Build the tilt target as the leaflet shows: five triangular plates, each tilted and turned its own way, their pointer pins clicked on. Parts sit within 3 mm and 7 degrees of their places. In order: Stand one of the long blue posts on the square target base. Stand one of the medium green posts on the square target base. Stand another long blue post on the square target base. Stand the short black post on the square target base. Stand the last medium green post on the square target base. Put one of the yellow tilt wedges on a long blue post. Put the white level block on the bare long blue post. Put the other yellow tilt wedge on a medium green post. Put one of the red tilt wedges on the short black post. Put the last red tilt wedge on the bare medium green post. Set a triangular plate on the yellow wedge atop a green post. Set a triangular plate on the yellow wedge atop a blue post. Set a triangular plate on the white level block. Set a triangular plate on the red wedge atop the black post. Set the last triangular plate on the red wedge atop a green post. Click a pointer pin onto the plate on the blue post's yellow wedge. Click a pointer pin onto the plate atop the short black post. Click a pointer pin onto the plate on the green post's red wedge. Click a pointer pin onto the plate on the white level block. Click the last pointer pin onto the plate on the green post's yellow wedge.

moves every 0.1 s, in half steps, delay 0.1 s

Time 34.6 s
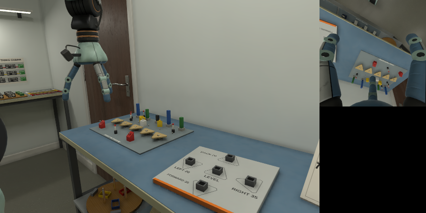C513 R453525407500600500435500576142t500418647i571541647m429541647e437432327

hold
R500494500
R501480501e500480500
R501462501e499460501
R504448504501500499500e497448500
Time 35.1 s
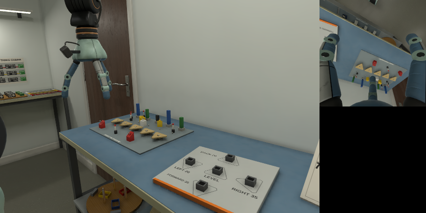C513 R452522407500600500435500576142t500418647i571541647m429541647e437431327

R504450504e497450500
R500454500e499452501
R499462499e497454503
R499470499e497456506
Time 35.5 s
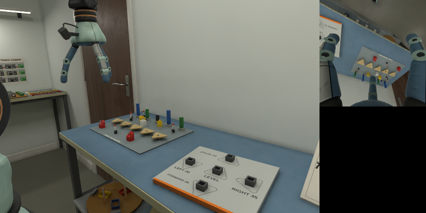C513 R453511407501600501435500576142t500418647i571541647m429541647e436420326

R499488499499500501500e498468509
R497500497
R497504497499500501500
hold
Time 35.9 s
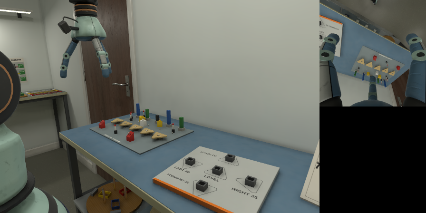C513 R453509407500600500435500576142t500418647i571541647m429541647e436413328

hold
hold
R503500503 B502502500
B505506501
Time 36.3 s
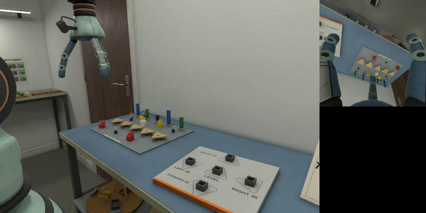C513 R453509407500600500435500576142t500418647i571541647m429541647e436414328

B510512502
B515518502
B519523503
B522527504
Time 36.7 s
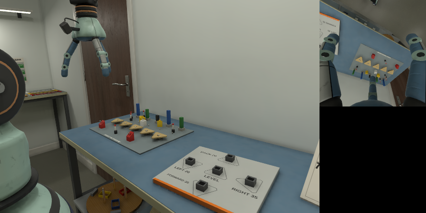C513 R452509414500600500435500576142t500418647i571541647m429541647e436414334

B525530504
B527532504
B529535505
B530536505
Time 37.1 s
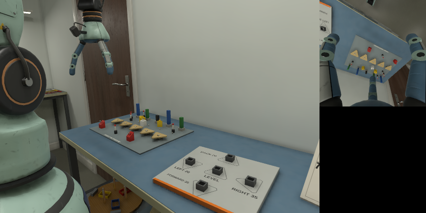C513 R450509432500600500434500575142t500418647i571541647m429541647e436414350

B530536505
B530535504
B528534504
B525531504
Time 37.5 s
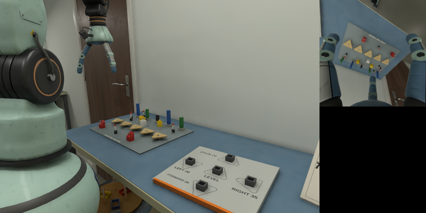C513 R449509453500600500433500574142t500418647i571541647m429541647e435414371

B522527504
B519523503
B516519503
B512513502
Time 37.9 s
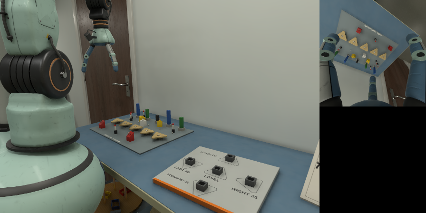C513 R447509468500600500432500573142t500418647i571541647m429541647e434414387

B507508501
hold
hold
hold
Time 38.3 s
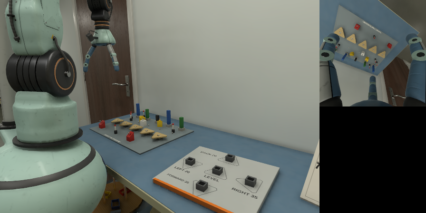C513 R447509472500600500432500573142t500418647i571541647m429541647e434414392

hold
hold
hold
hold
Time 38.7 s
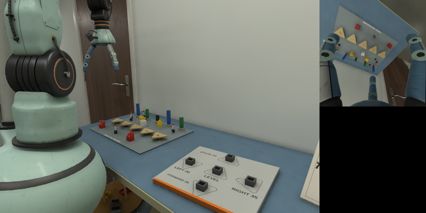C513 R447509472500600500432500573142t500418647i571541647m429541647e434414392

R510506504t500502500i498499500m502499500
R526516511t500512500i490494500m510494500
R545528522i490494500m510494500
R564540529t500510499i491495499m509495499
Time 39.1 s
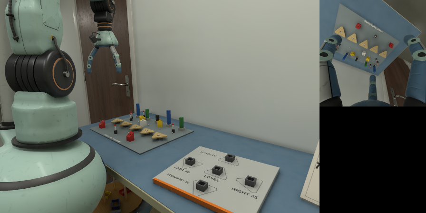C513 R450511473500600500432500573132t500426647i564537647m436537647e434414394

R579548536t500507499i491495499m509495499
R586550541t500506500i490495500m510495500
R589552541t500505500i489494500m511494500
R589554543501498499500t500506500i489494500m511494500
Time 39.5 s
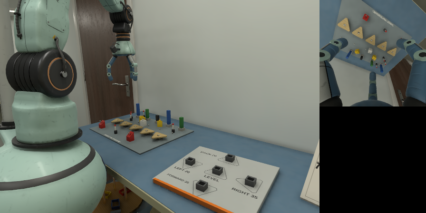C513 R468521481499600500432500573108t500436646i553531647m447531647e440417408

R586556543t500507500i490494500m510494500
R585558542t500508500i490494500m510494500
R582558539t500509500i490494500m510494500
R582556539t500509500i490494500m510494500
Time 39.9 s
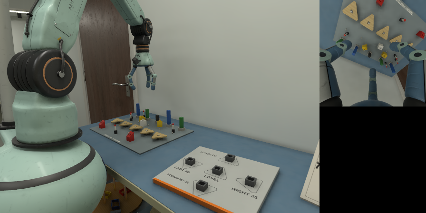C513 R486534490499600500431500572083t500444646i540523647m460523647e451424423

R582556536t500509500i490494500m510494500
R582558534501498499500t500512500i490494500m510494500
R572564532t500512500i490494500m510494500
R561568529t500512500i496497500m504497500
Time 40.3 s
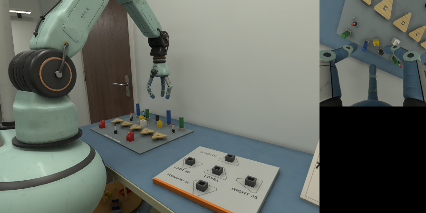C513 R504546497499600500430500572056t500457647i528516647m472516647e463435435

R538560521t500512500i496498500m504498500
R517544508t500503500
R504524501t500507497i487493495m513493495
Rt500505500i499499500m501499500
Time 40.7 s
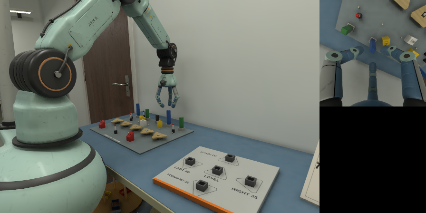C513 R511558501499600500430500572041t500468646i523513647m477513647e470445442

Rt500510498i490494496m510494496
Rt500500501i505503502m495503502
R500502500t500499501
R500508500
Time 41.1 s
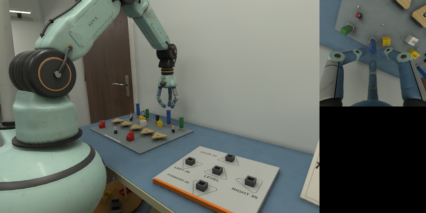C513 R511558501500600500430500572028t500475645i518510645m482510645e470445442

R499514499
R499522499
R500530500
R500528500
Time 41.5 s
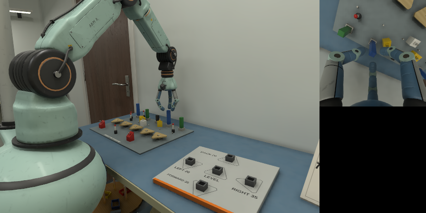C513 R511562500500600500430500572036t500474646i522513646m478513646e471446443

R500520500
R500510500
R500504500
hold
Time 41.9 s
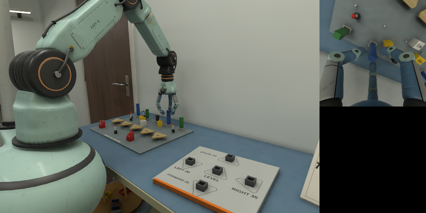C513 R511566500500600500430500572036t500474646i522513646m478513646e472448445

hold
Rt500510500i491495500m509495500
Rt500513500i491495501m509495501
Ri491494500m509494500
Ri493496500m507496500
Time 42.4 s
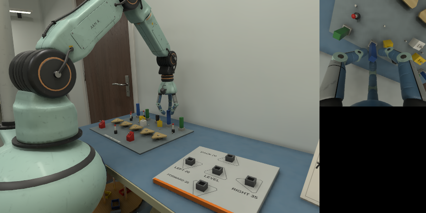C513 R511566500500600500430500572023t500481647i517510647m483510647e472448445

hold
Ri493497498m507497498
Rt500502500i491495497m510495497
Rt500503499i488495495m512495495
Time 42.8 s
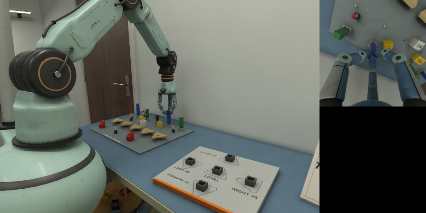C513 R511566500500600500430500572014t500485647i513507648m487507648e472448445

Rt500505499i486495494m514494493
Rt500506498i484495492m516495491
Rt500507497i483496491m517496491
hold
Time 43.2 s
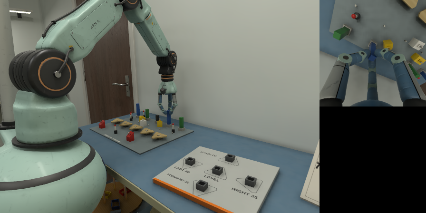C513 R511566500500600500430500572012t500486648i512506648m488506648e472448445

R500498500
R500486500
R500468500
R501444499
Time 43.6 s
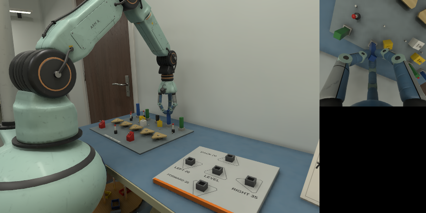C513 R511564500500600500430500572011t500486647i512506648m488506648e472448444

R506424491
R517422469
R528432443
R538456419497498500500
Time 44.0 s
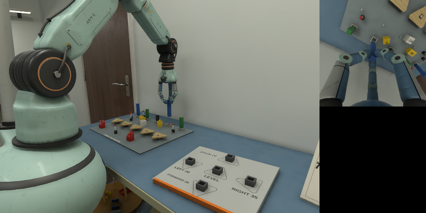C513 R512550497500600501430500572011t500486647i512506648m488506648e469440438

R545476406497496500500
R546490402500496500500
R546496402500496500500
R546504402
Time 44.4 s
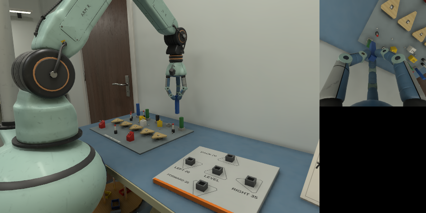C513 R521544478500600500429500570011t500486647i512506648m488506648e470433426

R546510402499496499500
R549510402
R549510399499498499500
R549510399499496499500
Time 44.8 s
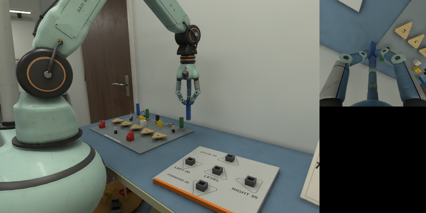C513 R531545457500600501427500568011t500486647i512506648m488506648e473431417

R548508401
R546510402499498499500
R545512404499496499500
R545514404
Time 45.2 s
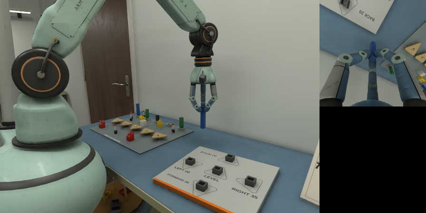C513 R542547435501600501426500567011t500486647i512506648m488506648e478431409

R545514404497498500500
R543514411499498499500
R539518421499498499500
R528526443
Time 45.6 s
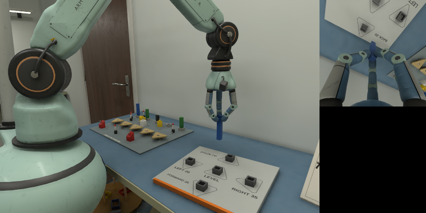C513 R551550414501600501424500565011t500486647i512506648m488506648e484433401

R515528470
R507518490
hold
hold
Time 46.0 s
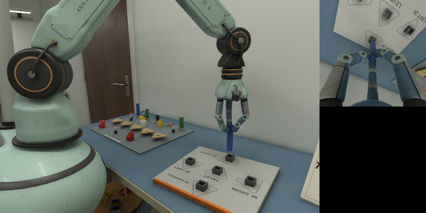C513 R555555406501600500424501565011t500486647i512506648m488506648e489436398

hold
R500506500
R501512499
R501516499
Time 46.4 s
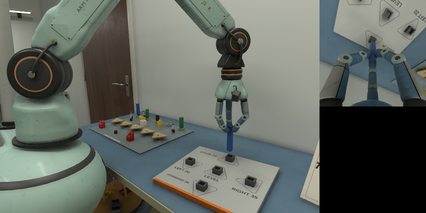C513 R555556406501600500424501565011t500486647i512506648m488506648e489436398

R501514499
R500514500
R500514500
R500516500
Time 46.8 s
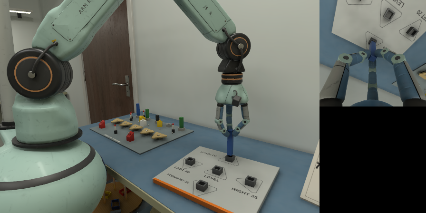C513 R556559406501600500424501565011t500486647i512506648m488506648e491438398

R500518500
R500518500
R500514497
hold
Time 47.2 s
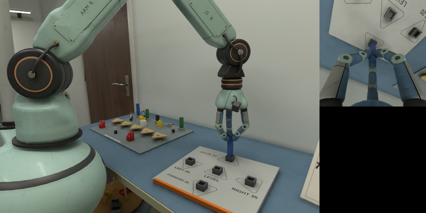C513 R556563406501600500424501565011t500487647i512506648m488506648e493440398

R500502500
hold
hold
Rt500500499i498500499m502500499
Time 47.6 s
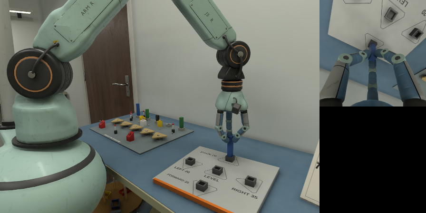C513 R556564405501600500424501565012t500486647i513506648m487507648e493440398

Rt500500499i499500500m501500500
Rt500499500i501500500m499500500
Rt500497501i502501500m498501500
Rt500495500i504502499m497502499
Rt500488500i512508499m489508499
Ri509506499m491507499
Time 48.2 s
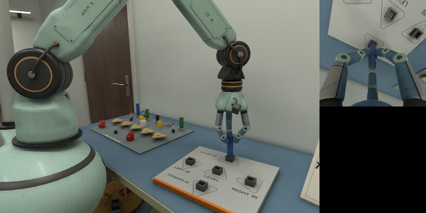C513 R556564405501600500424501565020t500482647i516508648m484508648e493440398

Ri506504499m494504499
Rt500498500
R500498500
R500486500i499500500
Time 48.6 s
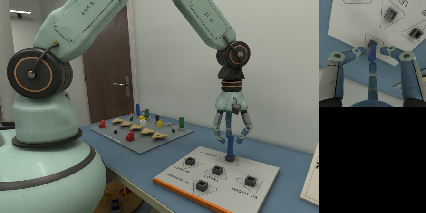C513 R556564405501600500424501565038t500473647i524513646m477513646e493440398

R499472501
R496458510
R492450525
R480462554
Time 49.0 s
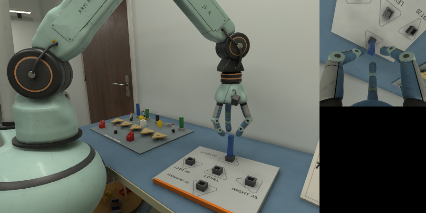C513 R555557407501600500424501565037t500473647i523513646m477513646e490437398

R469480579
R461496596
R459504601
R461508599
